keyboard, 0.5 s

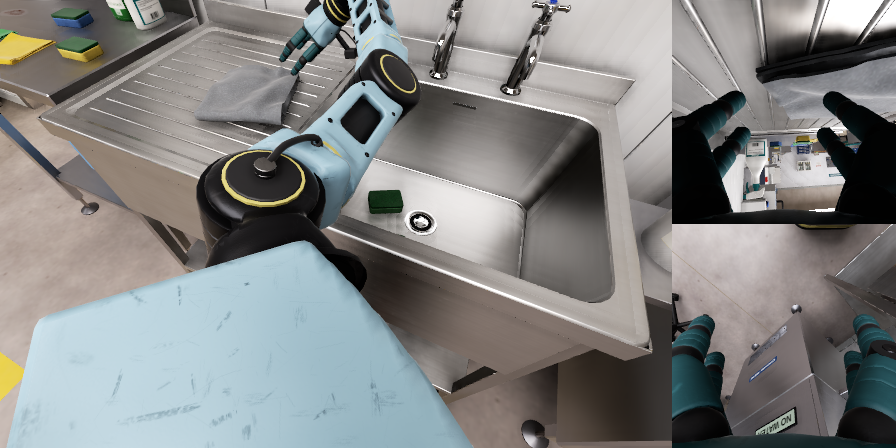R 426 268 -177, 0 100 0, -34 0 94, 112, tips 19 -66 131, 19 66 131, -19 66 131, -19 -66 131. L -91 338 747, -64 74 22, -39 -6 -92, 64, tips 19 40 131, 19 -40 131, -19 -40 131, -19 40 131. Camera 1301, 0 80 59, 100 0 0

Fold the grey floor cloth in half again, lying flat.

L> a2 r38 s26 k5 e2 l16 z18 thumb 0 8 0 index 0 -8 0 middle 0 -8 0 ring 0 8 0
